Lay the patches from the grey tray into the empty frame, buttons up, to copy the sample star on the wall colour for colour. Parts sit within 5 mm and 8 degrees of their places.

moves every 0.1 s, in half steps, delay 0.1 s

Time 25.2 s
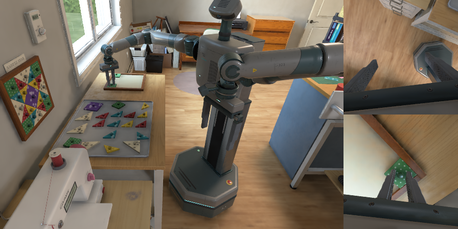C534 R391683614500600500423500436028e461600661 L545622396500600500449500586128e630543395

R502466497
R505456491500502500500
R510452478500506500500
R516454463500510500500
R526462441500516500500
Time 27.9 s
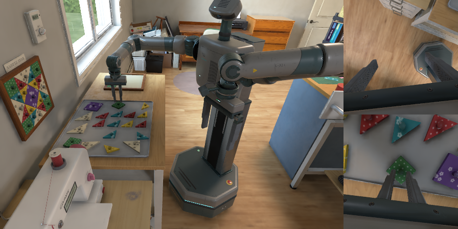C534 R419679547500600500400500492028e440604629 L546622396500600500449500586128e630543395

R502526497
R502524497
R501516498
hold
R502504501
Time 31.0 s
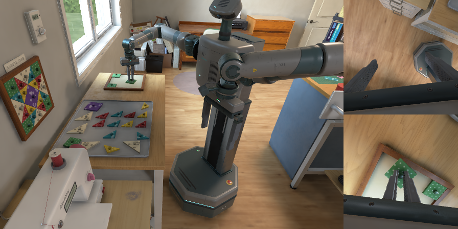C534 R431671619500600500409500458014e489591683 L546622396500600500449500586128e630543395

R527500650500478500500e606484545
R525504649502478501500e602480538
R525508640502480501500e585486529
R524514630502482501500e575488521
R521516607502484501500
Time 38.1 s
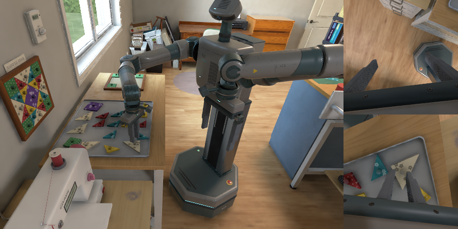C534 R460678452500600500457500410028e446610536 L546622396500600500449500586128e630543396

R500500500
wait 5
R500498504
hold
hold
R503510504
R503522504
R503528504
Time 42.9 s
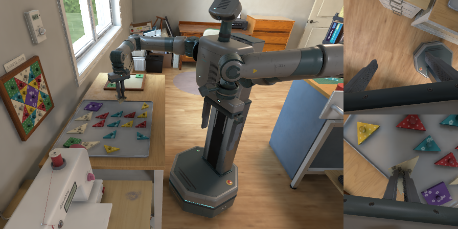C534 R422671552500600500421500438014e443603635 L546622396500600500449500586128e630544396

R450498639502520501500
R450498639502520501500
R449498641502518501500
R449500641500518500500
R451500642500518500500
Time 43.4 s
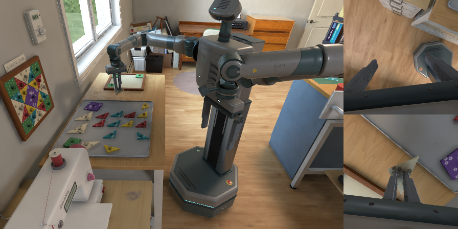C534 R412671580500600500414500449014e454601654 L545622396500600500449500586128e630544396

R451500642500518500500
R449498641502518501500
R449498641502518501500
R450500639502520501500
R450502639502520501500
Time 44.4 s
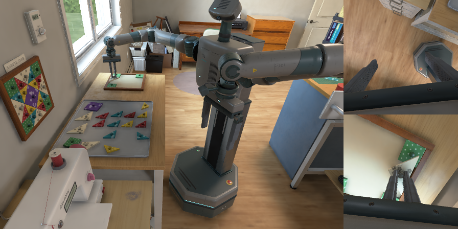C534 R392673633500600499404500471014e469598669 L545621396500600500449500586128e630544396

R484512546
R492508527502504501500
hold
hold
hold
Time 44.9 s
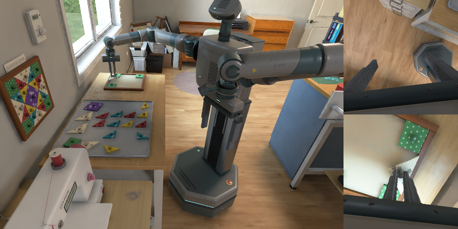C534 R390676639500600500403500474014e469598669 L545622396500600500449500586128e630543395

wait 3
R502498497
hold
R502496497
hold
R503496499
hold
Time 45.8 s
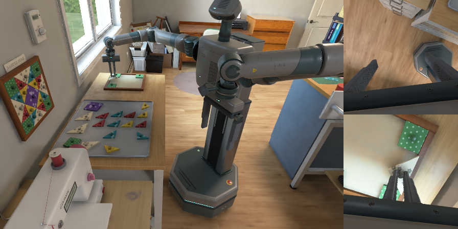C534 R390675639500600500403500474014e469598669 L545621396500600500449500586128e630543395

R503498499
R503500499
R503510499
R502522501
R503530502
R503532502
R500524500
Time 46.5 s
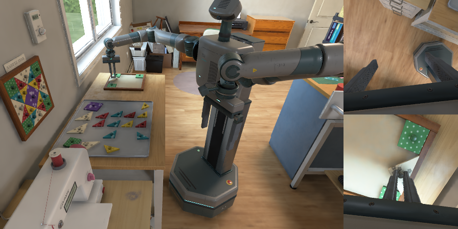C534 R390679639500600500403500474014e468599669 L545621396500600500449500586128e630543395

R497516501
R497510501
R500506500500500500514
hold
hold
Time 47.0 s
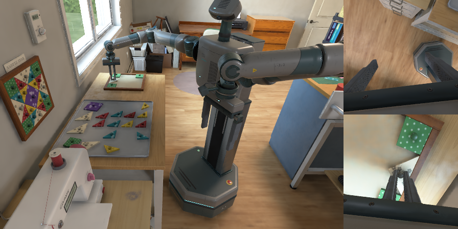C534 R389683639500600500403500475028e467599668 L545622396500600500449500586128e630543395

R502498501
hold
R502490501
R501478498
R502464497
R500452491
R499450477500504500500
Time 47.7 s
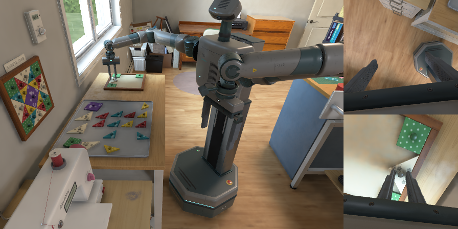C534 R389680639500600500403500474028e468599668 L545621396500600500449500586128e630543395

R496452457500508500500
R497462427500512500500
R493470400500516500500
R492480374500518500500
R491490360500520500500e443508441
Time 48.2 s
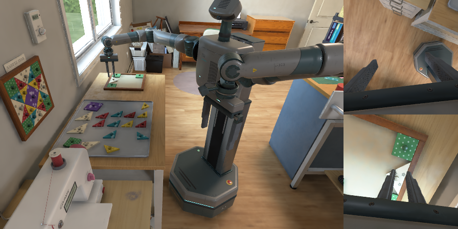C534 R388672627500600500402500481028e463599664 L545621396500600500449500586128e630543395

R489494350500522500500e435510427
R490498348500524500500e437508424
R490496348500524500500
R492498349500524500500
R490498348499524502500
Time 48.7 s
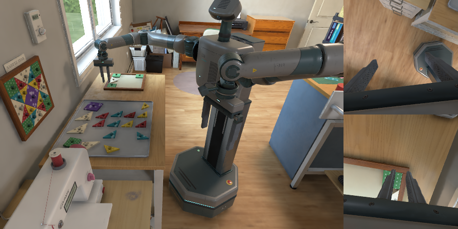C534 R386671597500600501400500497028e450601649 L545622396500600500449500586128e630543395

R489496347499524502500
R488496349499524502500
R489496350500522500500
R489496350500522500500
R490498348500522500500
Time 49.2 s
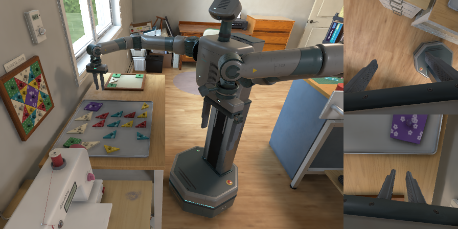C534 R383671567500600501401500513028e439603627 L545622396500600500449500586128e630543395

R489498347499524502500
R490500348499524502500
R490502348499524502500e473502359
R489508350499524502500e478500350
R490516357499522502500
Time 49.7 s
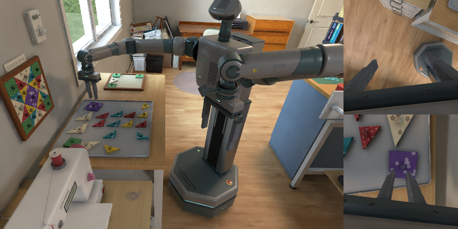C534 R381671536501600500404501530028e432604600 L545622396500600500449500586128e630543395

R489522371499520502500
R491528392499516502500
R493530414499514502500
R496526441
R500518463499506502500
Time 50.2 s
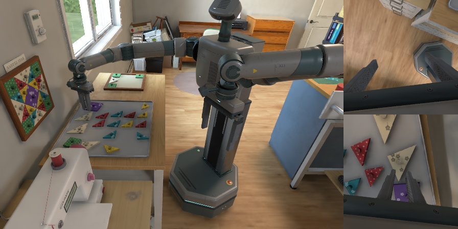C534 R379677512501600500409501542028e432606577 L546622396500600500449500586128e630543395

R501510482
hold
R500500500
hold
hold
hold
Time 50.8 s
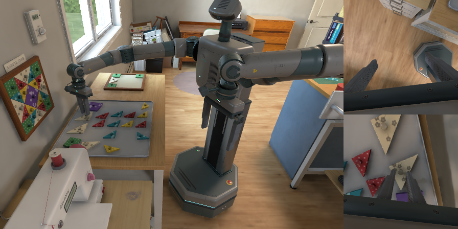C534 R378679508500600500410500543028e433607574 L546622396500600500449500586128e631543395

hold
hold
R502498505
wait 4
R502510501
R501520498
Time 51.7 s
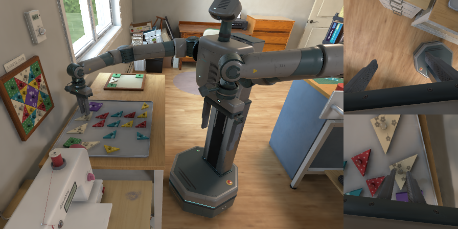C534 R378679508500600500410500543028e433607574 L546622396500600500449500586128e630543395

R501526498
R501524498
R502518501
R502512501
hold
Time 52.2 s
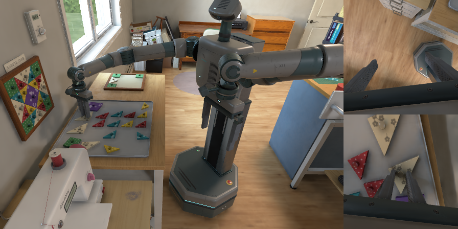C534 R378684508500600500410500543028e433609573 L546622396500600500449500586128e630543395

hold
hold
R501498503500500500479
hold
hold
hold
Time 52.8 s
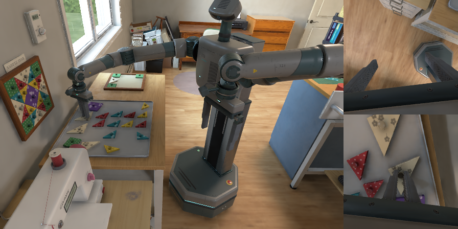C534 R378684508500600500410500543014e433610573 L546622396500600500449500586128e630543395

R502492501
R502482501
R503468504
R503454506
R505446519500502500500
R509444533500506500500
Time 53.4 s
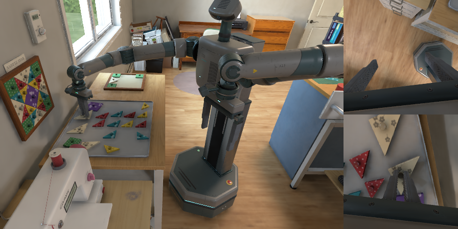C534 R378679508500600500410500543014e433607574 L546622396500600500449500586128e630543395

R514450558500510500500
R521462582500512500500
R524474609501516498500
R529486628499520497500
R532494641499522497500
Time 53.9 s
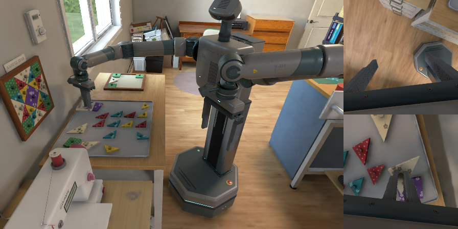C534 R381671522499600501413499550014e432604594 L546622396500600500449500586128e631544395

R536498646499522497500
R536498646501522498500
R538496647501522498500
R537498644501522498500
R537498644501522498500
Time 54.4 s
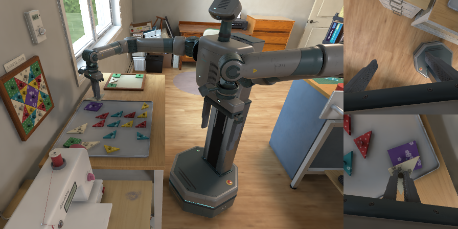C534 R388670550500600500422500563014e438604623 L546622396500600500449500586128e630543395

R535500643501522498500
R537498644500522500500
R537498644500524500500
R539498645500524500500
R537498644501522498500
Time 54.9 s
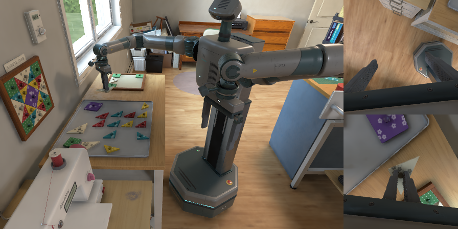C534 R395671579500600500433500574014e450602648 L545622396500600500449500586128e630543395

R534498645501522498500
R534498645501522498500
R534498645500522500500
R535498643500522500500
R535496643500522500500
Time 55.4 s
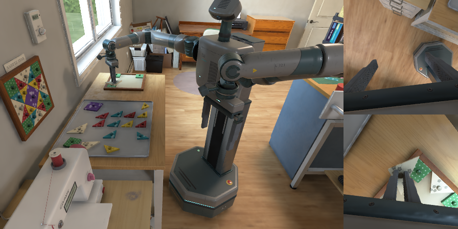C534 R401671608500600500445500584014e466598667 L545622396500600500449500586128e630543395

R535496643500522500500
R533496642500524500500
R535500643500522500500
R535504643500522500500
R535508638503522499500e570482543
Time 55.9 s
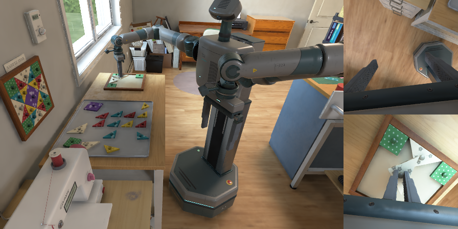C534 R407671637500600500459500591014e483593679 L545621396500600500449500586128e630543395

R532514632502520501500e563488535
R528516614502518501500
R524518593500514500500
R520516571500512500500
R514514549
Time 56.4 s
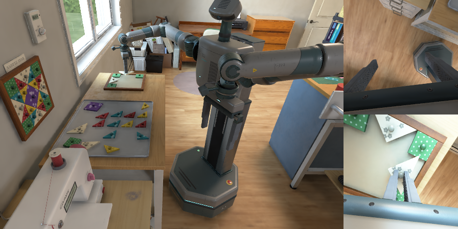C534 R413674660500600500471500596014e493591685 L545621396500600500449500586128e630543395

R511508529
R506504515502502501500
hold
R502498501
hold
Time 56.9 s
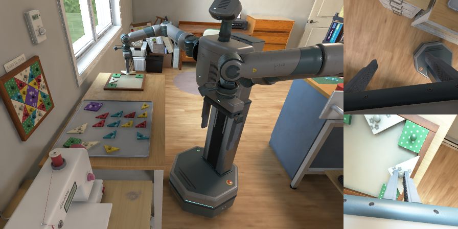C534 R414676666500600501474500596014e495590686 L545621396500600500449500586128e630543395

hold
hold
hold
R502496497
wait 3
R503498499
hold
hold
R502510501
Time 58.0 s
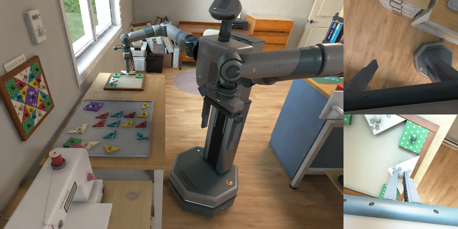C534 R414676665500600501473500596014e495590686 L545621396500600500449500586128e630543395

R502520501
R502528501
R503528499
R502524501
R501516503
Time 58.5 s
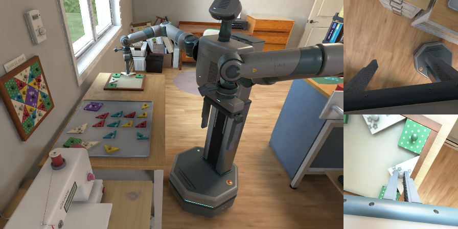C534 R414680665500600501474500596014e494591685 L545621396500600500449500586128e630543395

R501510503
R501506503500500500515
R503502502500500500514
hold
R503498499
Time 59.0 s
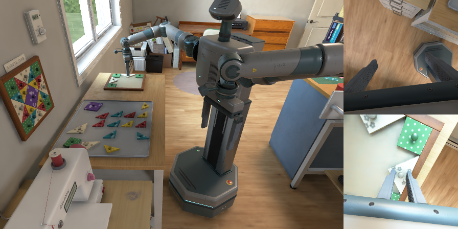C534 R414683666500600501474500596028e493591685 L545621396500600500449500586128e630543395

R503496499
R503490499
R503480499
R502466497
R502454492500502500500
R502450476500504500500
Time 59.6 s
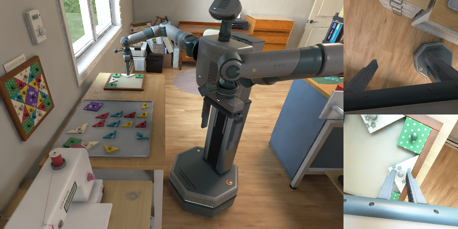C534 R414680666500600501474500596028e494590685 L545621396500600500449500586128e630543395

R504454459500506500500
R507462430500510500500
R508472406500512500500
R512482383500516500500
R512490367498518499500
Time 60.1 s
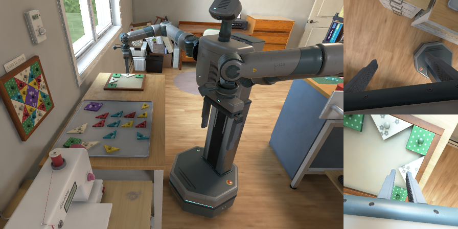C534 R415672654500600501479499598028e492590684 L545621396500600500449500586128e630543395

R514494359498520499500
R514496355498520499500
R514498355500520500500
R514498355500520500500
R512498354500520500500
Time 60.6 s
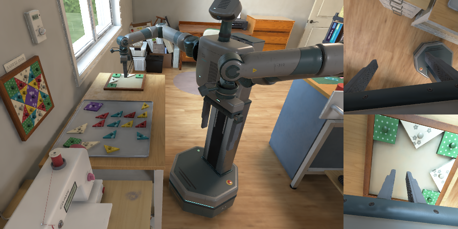C534 R417671626500600501493499600028e481594678 L545622396500600500449500586128e630543395

R512498354498520499500
R512498354498520499500e415526435
R512500355498520499500e414524427
R512498355499520502500e414518420
R510498354499520502500
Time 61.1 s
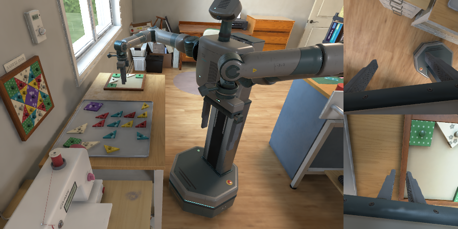C534 R419671597501600500507500600028e464599665 L545621396500600500449500586128e630543395

R511498353499520502500
R510498354500520500500
R512498355500520500500
R512498355500520500500
R512498355498520499500
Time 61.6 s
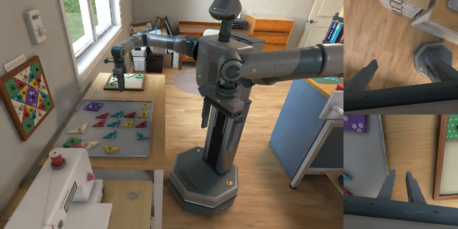C534 R421671567500600501521499598028e448604645 L545622396500600500449500586128e630543395

R512498354497520501500
R512502355497520501500e442512370
R511508357499520502500e449512369
R510516366500518500500
R511524378500516500500
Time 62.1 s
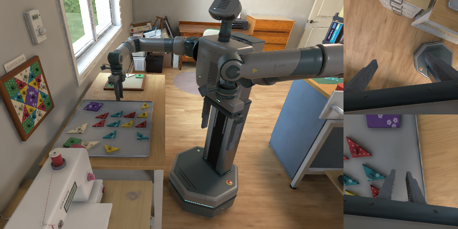C534 R423672538500600500535500594028e437607619 L546622396500600500449500586128e630543396

R511530398500514500500
R511530419499512502500
R508524445
R504518463497506501500
R501510482
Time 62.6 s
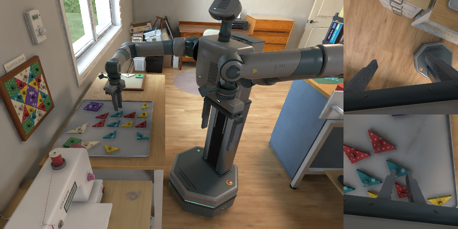C534 R425678520500600501542499591028e434611603 L546622396500600500449500586128e630543395

hold
R501500498
hold
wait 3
R502500505
hold
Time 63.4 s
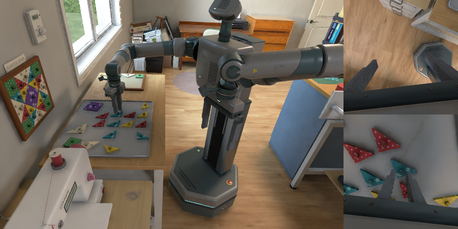C534 R425679518501600500544500590028e434611603 L546622396500600500449500586128e630543395

hold
R501498503
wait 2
R499508502
R498520503
R500526504
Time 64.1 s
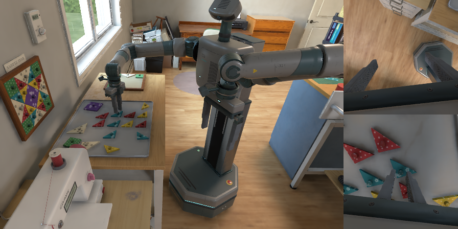C534 R425679518501600500544500590028e434612603 L546622396500600500449500586128e630543395

R501524503
hold
R502508501
hold
R501502503
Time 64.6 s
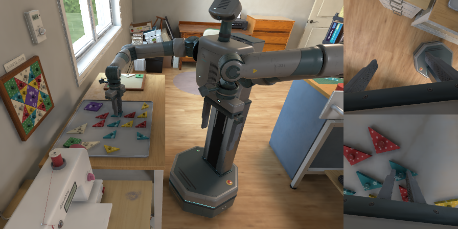C534 R424683518501600500544500590028e434614603 L546622396500600500449500586128e630543395

hold
R501500503500500500479
R501498503
hold
hold
